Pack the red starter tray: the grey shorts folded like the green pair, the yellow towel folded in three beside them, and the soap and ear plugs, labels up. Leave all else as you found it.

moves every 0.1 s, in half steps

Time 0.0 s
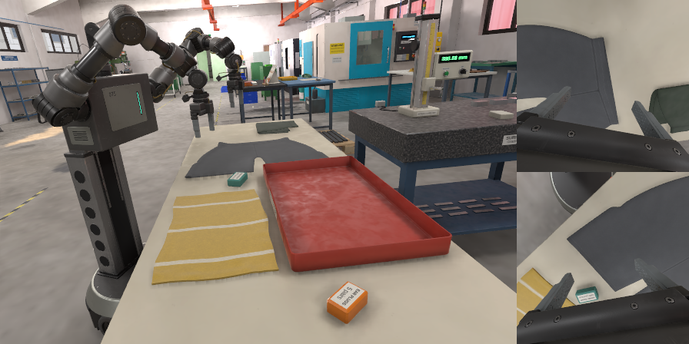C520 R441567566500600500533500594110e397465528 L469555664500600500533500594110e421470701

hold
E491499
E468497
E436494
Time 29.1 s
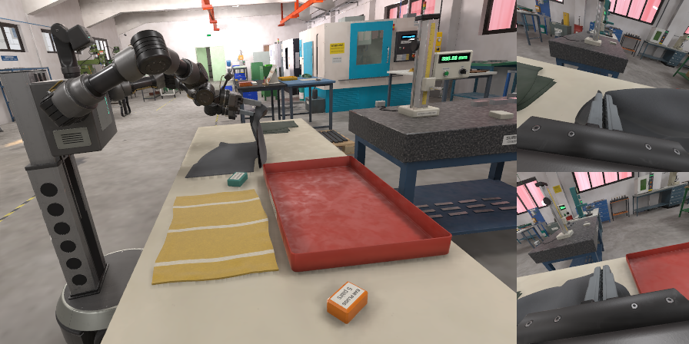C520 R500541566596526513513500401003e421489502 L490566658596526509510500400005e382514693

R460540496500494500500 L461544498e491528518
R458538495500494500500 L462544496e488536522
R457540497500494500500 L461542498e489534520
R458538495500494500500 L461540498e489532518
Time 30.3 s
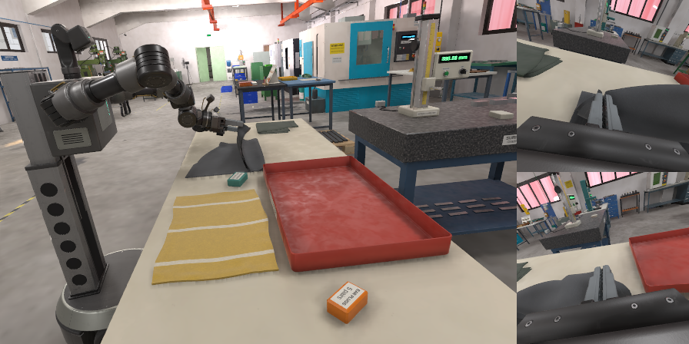C520 R481559564594526522523500403003e423498495 L472586657596526509510500400005e376530701

hold
hold
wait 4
R484516500499496504500e500514484 L492506500500500502500
R468532498498492508500e497526464 L484512498499500504500
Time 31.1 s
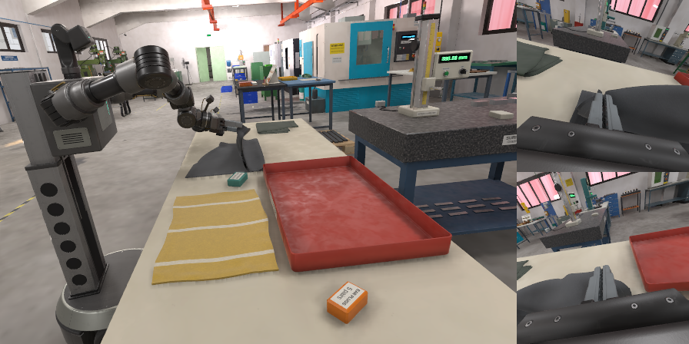C520 R479562564593528523525499403003e423499494 L471587657596527509509500400005e376530701

R458540495498490508500e497536456 L480514497499500504500
R458538495498490508500e496536458 L480512497501500504500
R459538498498490508500e494536459 L482514499501498504500
R459538500498488508500e493538455 L481514501499498504500
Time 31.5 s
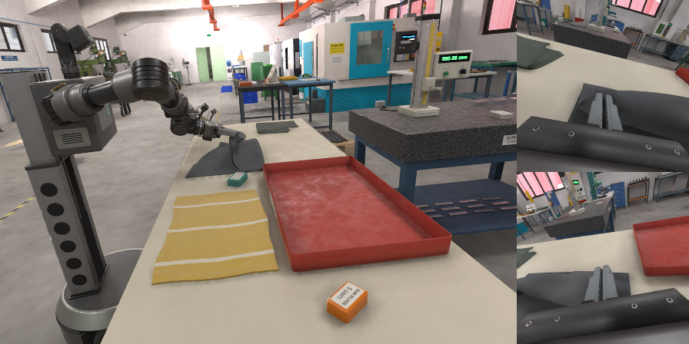C520 R470570563590533529531500405003e423507486 L467590656595530509510500400005e375531702

R457538497498488508500e492542452 L481514501499500506500
R457538497498490508500e490548458 L480514499
R459538498498490508500e492558457 L480514497499500504500
R459538500498490508500e486564457 L482514499499500506500
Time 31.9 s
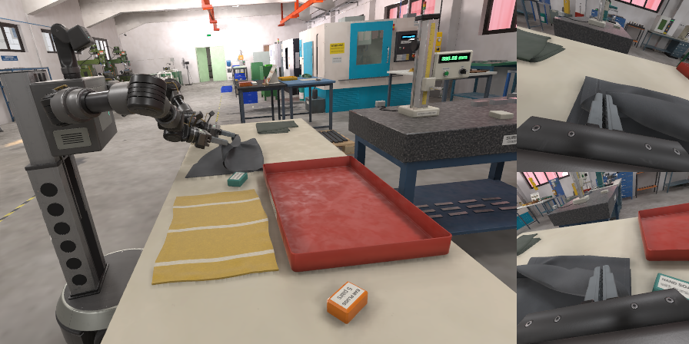C520 R462579562585539535538500407003e421517477 L463593656594533509509500400005e374532704

R459534498496488507500e485550461 L484512500500500506500
R455532497496488509500e487534472 L482510499501500504500
R455532497496488509500e486532474 L480508499499498504500
R455532499496488509500e488534474 L482508499499498506500
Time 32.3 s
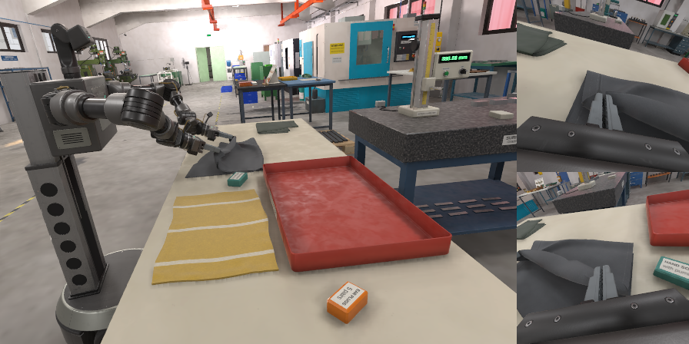C520 R454585562580545539544500410003e418526471 L460595656593536509510500400005e373532705

R457534497496488507500e485534480 L484508500
R455534497496488507500e487534480 L484508500501500504500
R455534497496490509500e487534480 L482508499500500506500
R455532497496490509500e486530482 L482506499
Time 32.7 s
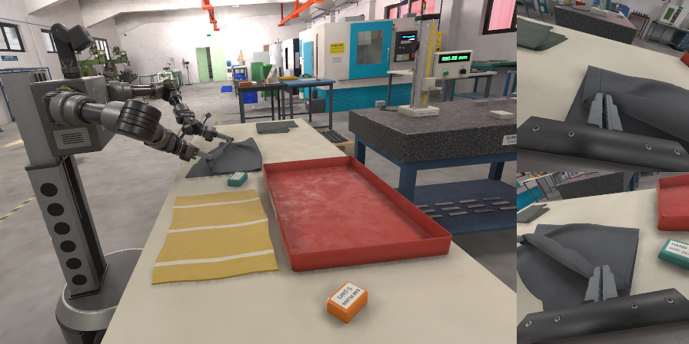C520 R444592561573551544552500414003e416533467 L456596656591540509510500400005e372533706

R458528495496490507500e487522484 L482508499499500504500
R462522496497490505500e492514490 L484506498
R464518497497492505500e492508492 L486504498500500502500
R466518497496494507500e495510495 L485504500500500502500
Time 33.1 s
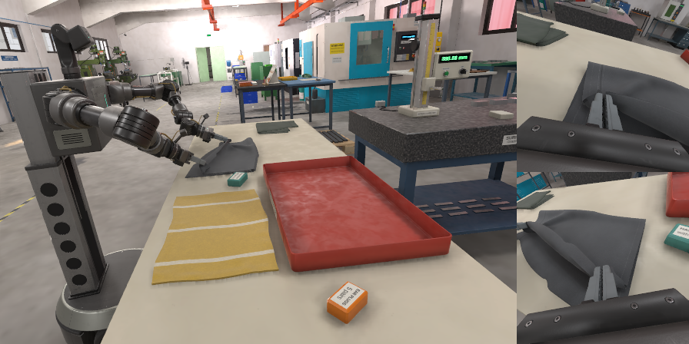C520 R436597561568556547557500418003e414537464 L452598655590542509509500400005e371533708

R478510498497496505500e495508495 L489502501
Re499500498
R499502498e501496502
Re501496502
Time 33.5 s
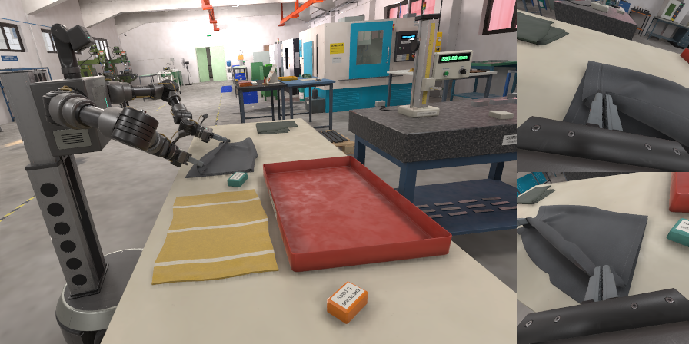C520 R434598561567557548558500419003e413538464 L451598655590542508509500400005e370533708

Re500498500
Re500500500
Re500500500
Re500498500
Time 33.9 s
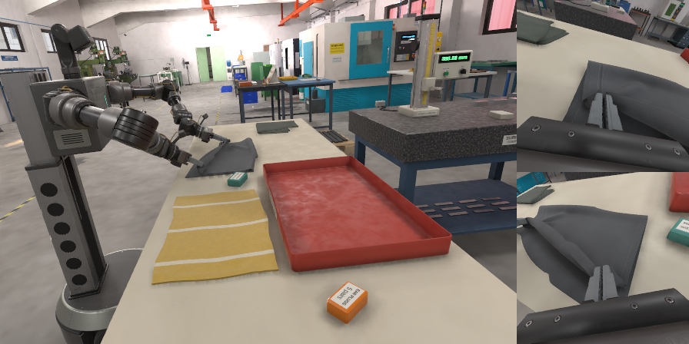C520 R434598560567557548558500419003e413538464 L451598655590542508509500400005e370533708

Re500498500
Re500498500
Re500500500
R500500500
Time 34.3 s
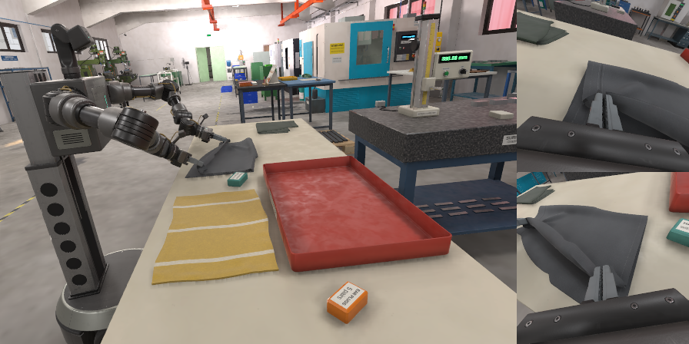C520 R434598560567557548558500419003e413537464 L451598655590542508509500400005e370533708

hold
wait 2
L500500500
R496500499
R494500499 L498500501
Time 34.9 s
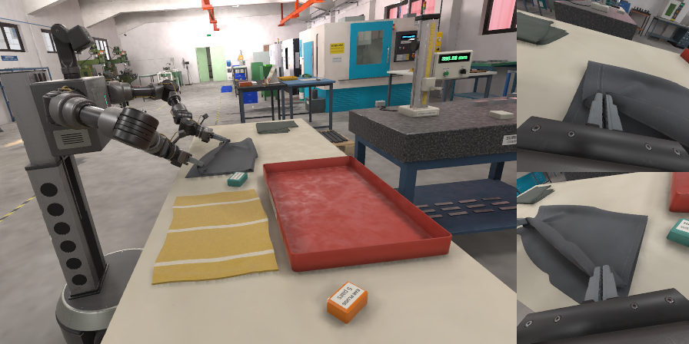C520 R434598561567557548558500419003e413538464 L451598655590542508509500400005e370533708

R491502496 L497502503500500498500
R491502496 L497502503e498506501
R491502496500500500522 L497500503500500498520e492514506
R494500492 L494498507500498498500e487514509
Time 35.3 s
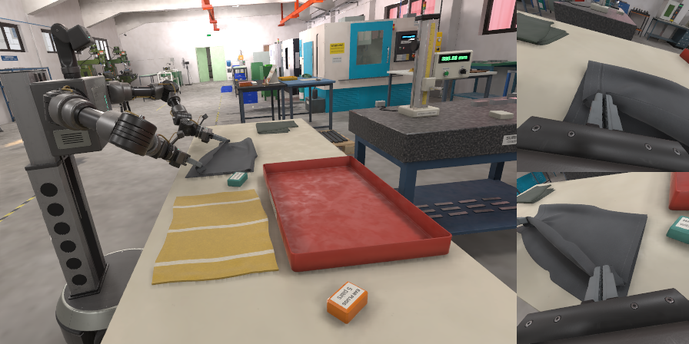C520 R433599560567557548558500418003e412541462 L451598655591541508509500400005e369534709

R494500490498500501540 L491500510500498498540e487508509
R495498488497500503539 L491498512e489504510
R496498491497500503534 L492500508500500500533e489506510
R497500489 L494498509e487506511
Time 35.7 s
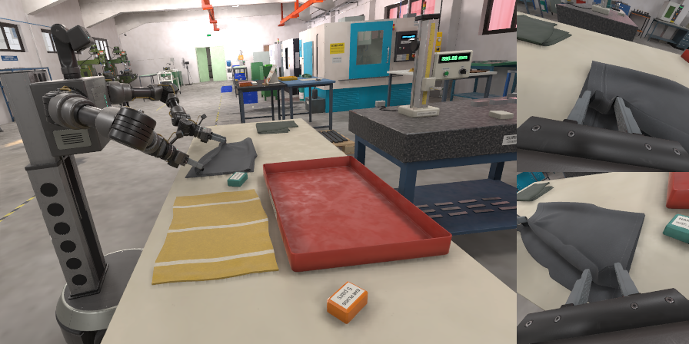C520 R432599558566559547558500418049e412536462 L449598658591541509510500400051e367536711

R495496495497498505500 L490494508500500502500e486502513
R494490490493498511500e539382557 L483488508499500506500
R499482487490500514500e538348578 L479482511498500508500
R501480480485502517500e523348580 L473480516499500510500
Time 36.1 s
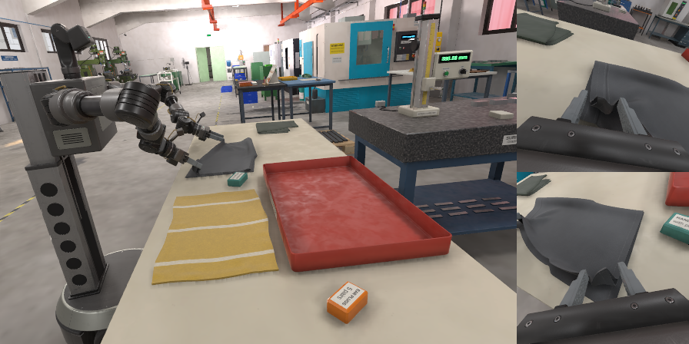C520 R431596556561565545559501419054e418518470 L446596659590544509510500400055e363535714

R503476474482502520500e507360570 L467476514499500512500
R504474470482502522500e493380552 L465472514499500512500
R501472471481502524500e484406531 L465472514499500512500
R503470482481502524500e482428522 L473472510497500518500
